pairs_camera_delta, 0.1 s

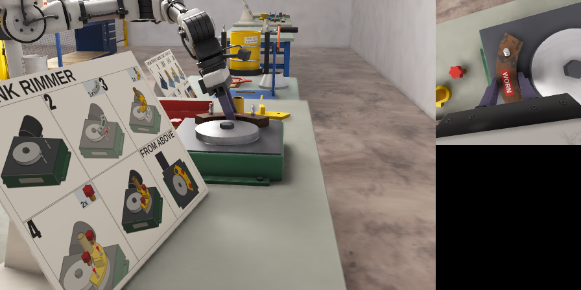R 36 -70 1169, 36 90 23, -13 30 -94, 40. Base. Camera 369, -1 -95 -31

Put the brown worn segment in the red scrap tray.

position x=+0 y=-12 z=-3 rotation rx=+0.1 ry=-0.1 rz=+0.0 grip=-10 | base forward=+0 left=+0 turn_left=+0.0
